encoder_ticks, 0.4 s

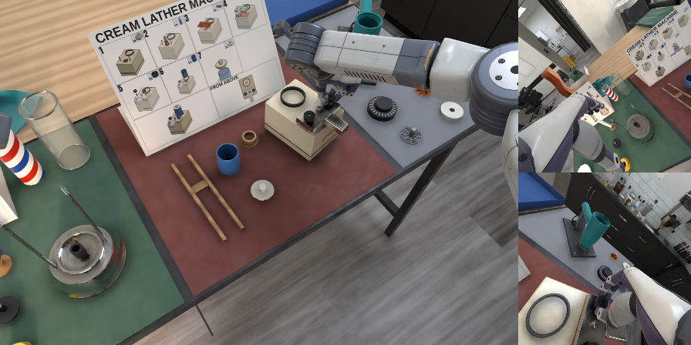R joints 99 34 -118 63 74 -89 117, 668 -394 137, 0 0 -100, 4 -100 0, 16, tips 14 31 124, 24 61 126, 7 61 125, -10 42 56, -22 42 51. L joints 96 47 -57 101 71 -103 46, 563 233 409, 0 0 -100, -100 0 0, 96, tips 15 12 123, 21 -106 124, 4 -106 125, -13 -107 122, -28 -104 102. Torso joints 679. Camera 227 82 794, 45 -29 -84, -54 -84 0
3179,2433,702,2763,2890,1030,3383,16,14,31,124,24,61,126,7,61,125,-10,42,56,-22,42,51,3141,2578,1401,3196,2856,879,2572,96,15,12,123,21,-106,124,4,-106,125,-13,-107,122,-28,-104,102,679

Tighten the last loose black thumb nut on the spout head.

3142,2354,713,2594,2962,947,3459,1,19,48,119,22,51,122,6,55,122,-11,42,56,-21,42,51,3140,2577,1400,3193,2855,880,2571,96,15,12,123,21,-106,124,4,-106,125,-13,-107,122,-28,-104,102,679
